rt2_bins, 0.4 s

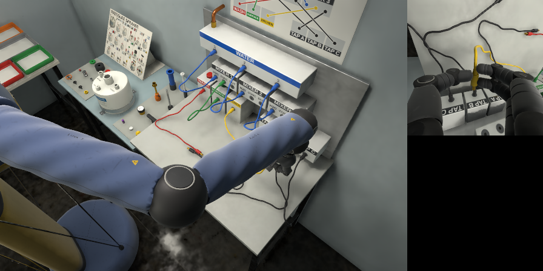R 790 -641 976, 9 32 -94, -11 94 31, 7, tips 0 -16 158, 15 11 160, -15 15 160. Base. Camera 254 -969 1961, 35 49 -80, 76 -64 -6

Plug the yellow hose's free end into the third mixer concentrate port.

0 138 130 129 128 128 128 255 128 128 128 128 128 128 128 128 128 128 128 128
